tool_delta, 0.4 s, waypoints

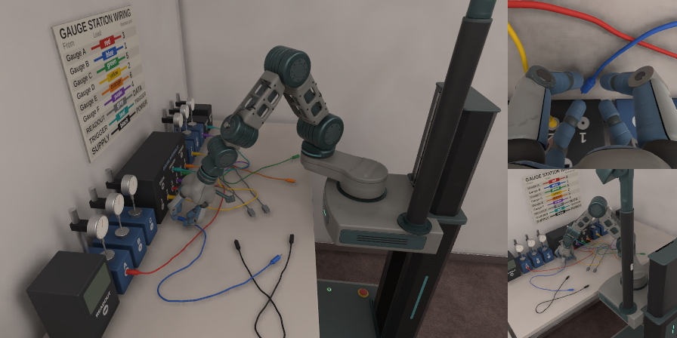R -219 676 842, -51 86 2, -67 -38 -64, 36, tips 0 -29 158, 27 0 158, 0 26 158, -26 0 157. Base. Camera 1566, 0 52 85, 100 0 0

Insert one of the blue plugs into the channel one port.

R496504483487466513499t500502499i499500500m500500499r500500500
